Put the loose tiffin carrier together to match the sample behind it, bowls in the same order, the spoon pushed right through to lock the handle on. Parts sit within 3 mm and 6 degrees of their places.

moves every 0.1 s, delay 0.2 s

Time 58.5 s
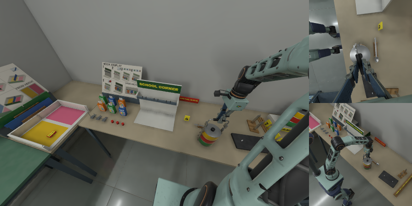C543 R596618344500600500511500599014e562506275

R499503500
R500504500
R500505500
R500505500
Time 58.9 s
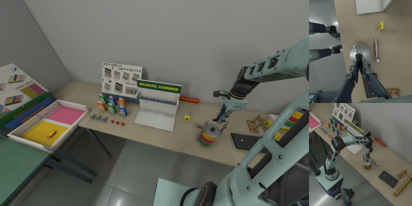C543 R596619344500600499511501599014e562506276

R500505500
R500506500
R500506500
R500506500
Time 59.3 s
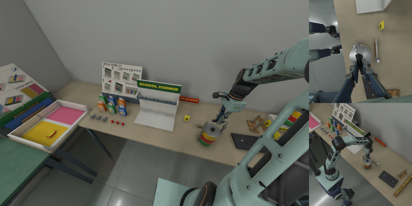C543 R596622344500600500511500599014e563507277

R500505500
R500505500
R500505500
R500505500
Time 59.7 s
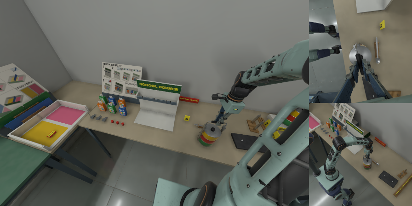C543 R596624344500600499511501599014e564507278

R500505500
hold
R500501500
hold
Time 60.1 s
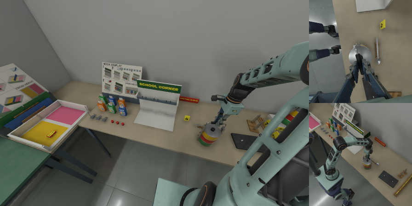C543 R596627344500600499511501599014e564508279

hold
R500501500500499500526
hold
R500500500500500500500
hold
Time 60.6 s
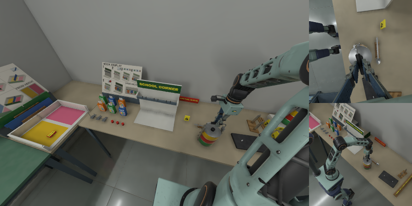C543 R596627344500600500510500599022e564508279

hold
hold
R500497501
R500490501
R503480502
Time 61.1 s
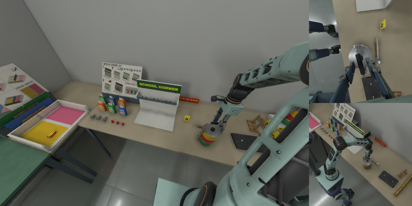C543 R596627344500600500510500599040e564508279

R507470504500501502500
R517473512500502503500
R529487522500503504500
R534506528500503505506
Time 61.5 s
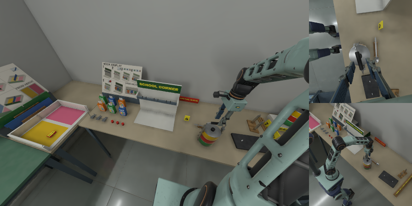C543 R598618345499600500511500599040e563507277

R533524527501504505500
R530536525501504504500
R527542523502503504500
R523546520502503504500
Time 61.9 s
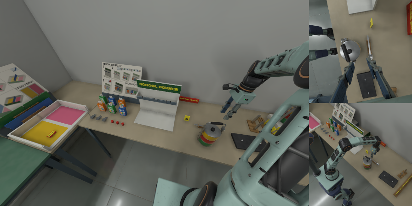C543 R610619355493600500516501599046e574515286

R519548517502504504500
R515549513502504503500
R511551509502503503500
R506547505502503503500
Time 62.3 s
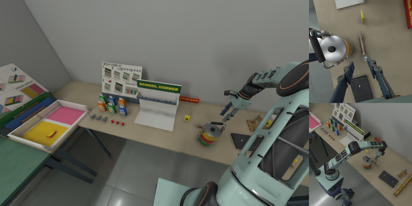C543 R620638364486599502520501598046e588530297

R503539502502503502500
R501527500501502502500
R500516500501501501500
R501509500
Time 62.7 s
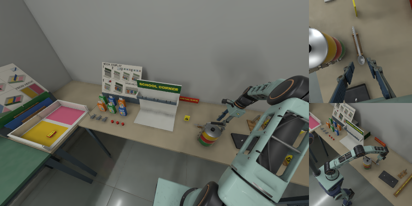C543 R624659367481598505525500597046e597544302

hold
hold
hold
R500504500
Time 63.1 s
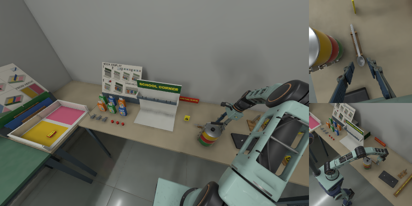C543 R624662367480598505526500597046e598545302

R499510500
R498519499
R498524499
R499523499
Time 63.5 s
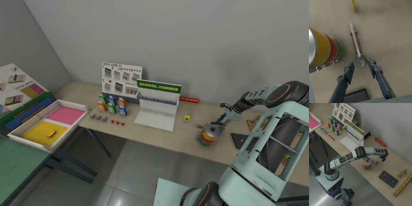C543 R624666367480598505526500597046e598547303

R500518500
R500513499
R500508500
R500504500
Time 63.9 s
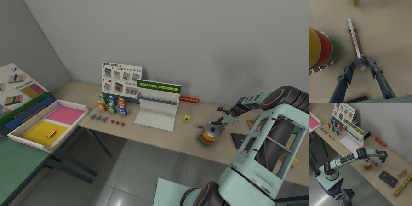C543 R623674366480598505526500597046e600551305

R500501500
hold
R500500500500500500471
R500500500
hold
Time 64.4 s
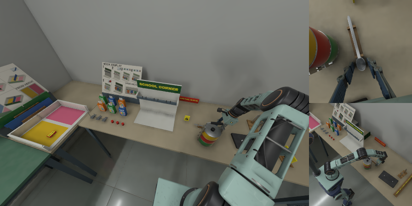C543 R623676366480598505526500597045e600552305

hold
hold
hold
R500498500
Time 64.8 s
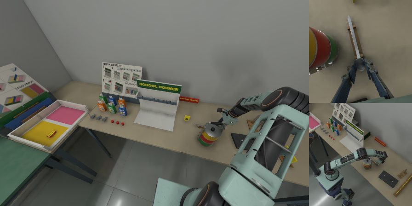C543 R623676366480598505526500597028e600553305

R500492500
R501484500
R507470500500499500500
R515459500500498501500
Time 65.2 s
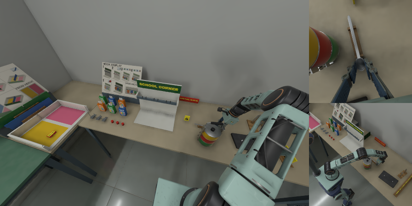C543 R623673366480598505526500597027e600552305

R527456497500497501500
R537459494500496501500
R543465492500497500500
R546470490500497500500
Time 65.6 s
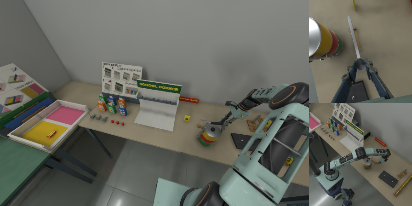C543 R632656365480598505522500597027e600546301

R547475485499497500500
R546479480499497500500
R543485473500497500500
R536492467500497500500
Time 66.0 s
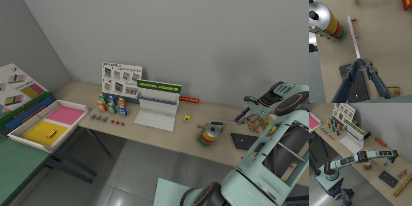C543 R652643360479598503518500598027e606551298

R522496459500497500500
R506498457500497500500
R489498468500497499500e491463480
R479499482e486467489
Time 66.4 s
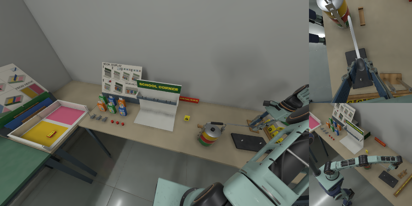C543 R664640342479598503513500599027e612551288

R480499494499499500500
R486499499
hold
R498500500
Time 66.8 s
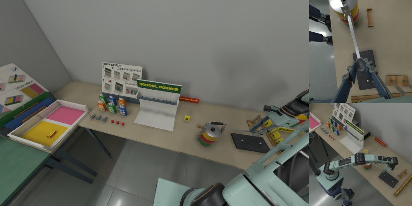C543 R657640337480598502511500599027e607540285

hold
R500500500
hold
R498500500500499500500
R496501500500498500500
R495501500
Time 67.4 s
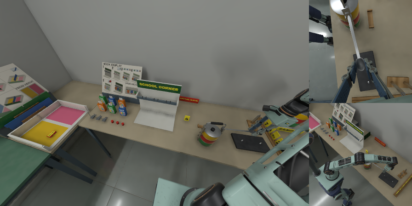C543 R656640338479598502511500599027e607540285

R494500500
R494500501
R495500502
R495500501
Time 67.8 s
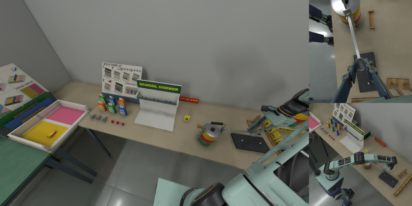C543 R654640337479598502509500600027e606539285

R495500501
R494499501
R494500501
R496500500
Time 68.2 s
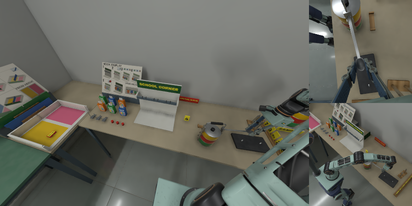C543 R652640338479598502509500600027e605537285

hold
hold
R494500501
R486500501
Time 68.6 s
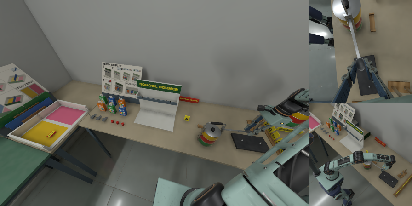C543 R650640338479598502509500600027e604536285

R478499502501500500500
R473499503
R471499504
R471500504
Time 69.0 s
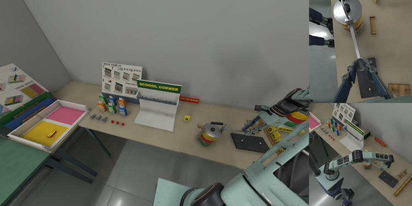C543 R643640339479598503509499600027e600531283

R473500504
R475500503
R481499502
R488500501
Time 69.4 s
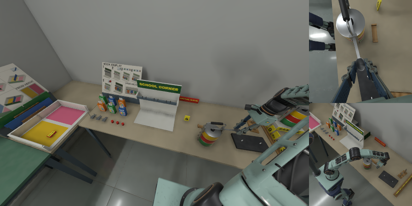C543 R632640340479598503509499600027e596527283

R494500500
hold
hold
hold
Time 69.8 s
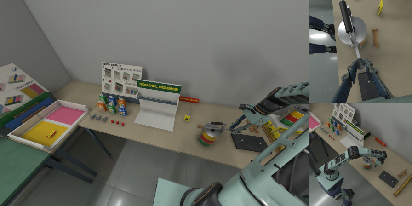C543 R627640341479598503509499600027e593525283

R500500500
R498499501
R496499501
R495500501499500500500
R495500501
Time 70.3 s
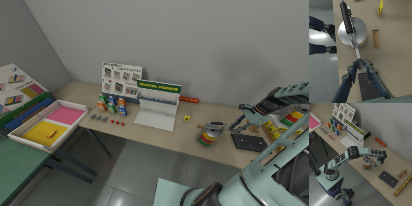C543 R626640341479598503509499600027e593524283

R495500501
R495500501
R495500501
R495500501
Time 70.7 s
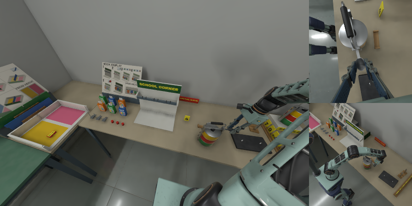C543 R624640341479598502509500600027e592524284

R495500501
R495500501
R494500501
R494500501
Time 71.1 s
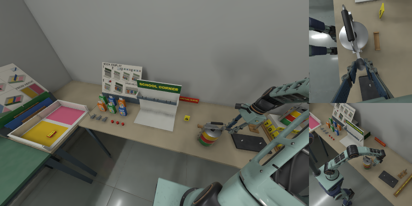C543 R621640342479598502509500600027e591523284

R495500500
R496500500
hold
hold
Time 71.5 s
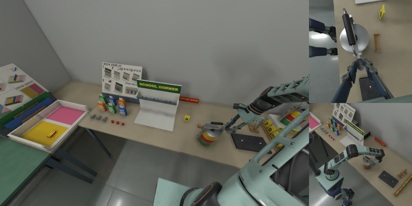C543 R619640342479598502509500600027e590522283

hold
R500500500500500500523
hold
hold
hold
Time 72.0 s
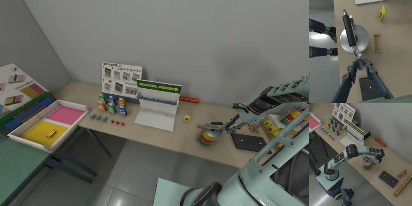C543 R619640342479598502509500600027e589522283

hold
hold
R502496500
R504489500
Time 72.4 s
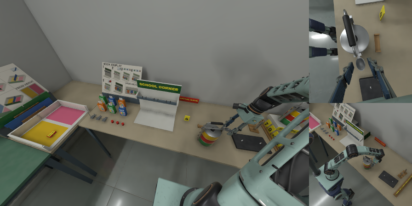C543 R619640342479598502509500600050e589522283

R508480499
R513470499
R518462498500500500540
R521458497500500500540
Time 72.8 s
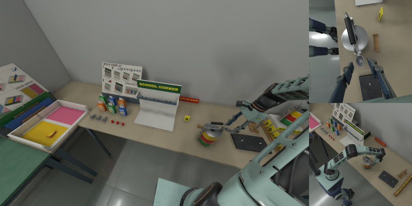C543 R621634341479598502509500600050e589521282

R521461497500500501540
R520466498500500501540
R516476498500500500540
R510485499500500500540
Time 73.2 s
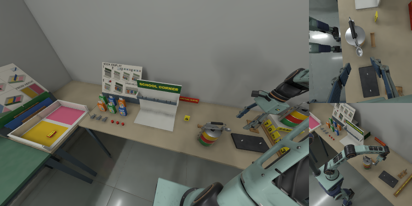C543 R630616341479598503509499600077e588519279

R505492499499500500540
hold
hold
hold
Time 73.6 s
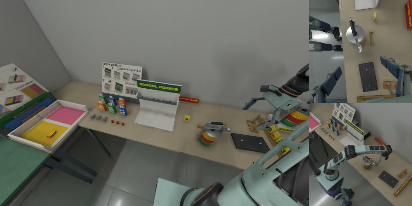C543 R634610340479598502509500600133e589520279

hold
hold
hold
hold
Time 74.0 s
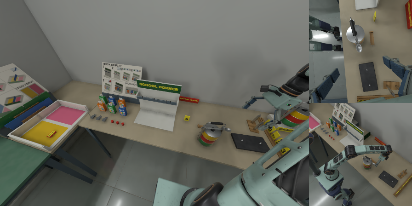C543 R634610340479598502509500600138e589520279

hold
hold
hold
hold
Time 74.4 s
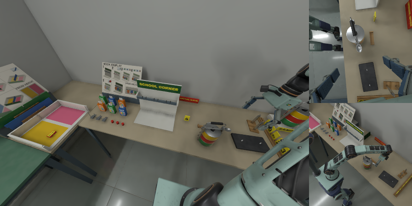C543 R634610340479598502509500600138e589520279

done
